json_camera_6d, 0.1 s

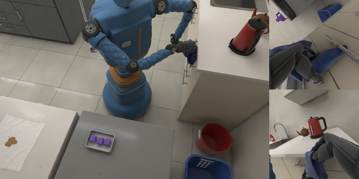R 413 -346 1297, 40 -37 84, 92 11 -39, 0, tips 17 37 125, 24 51 125, 6 52 125, -13 48 121. L 521 -305 1512, 98 20 -9, 22 -83 51, 56, tips 17 3 124, 28 -95 125, 6 -44 75, -13 -40 67. Camera 1888, -1 -53 -85
{"right": {"position": [0.413, -0.346, 1.297], "rotation": [-0.050, -0.921, -0.386, 0.915, 0.113, -0.387], "gripper": 0.000, "thumb": [0.017, 0.037, 0.125], "index": [0.024, 0.051, 0.125], "middle": [0.006, 0.052, 0.125], "ring": [-0.013, 0.048, 0.121]}, "left": {"position": [0.521, -0.305, 1.512], "rotation": [-0.024, 0.520, 0.854, 0.221, -0.830, 0.512], "gripper": 0.056, "thumb": [0.017, 0.003, 0.124], "index": [0.028, -0.095, 0.125], "middle": [0.006, -0.044, 0.075], "ring": [-0.013, -0.040, 0.067]}}

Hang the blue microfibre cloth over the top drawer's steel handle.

{"right": {"position": [0.413, -0.346, 1.297], "rotation": [-0.050, -0.921, -0.386, 0.915, 0.113, -0.387], "gripper": 0.001, "thumb": [0.020, 0.061, 0.116], "index": [0.023, 0.039, 0.120], "middle": [0.006, 0.044, 0.122], "ring": [-0.012, 0.048, 0.121]}, "left": {"position": [0.522, -0.305, 1.512], "rotation": [-0.027, 0.521, 0.853, 0.219, -0.830, 0.514], "gripper": 0.041, "thumb": [0.017, -0.007, 0.124], "index": [0.027, -0.083, 0.125], "middle": [0.006, -0.044, 0.075], "ring": [-0.014, -0.040, 0.066]}}
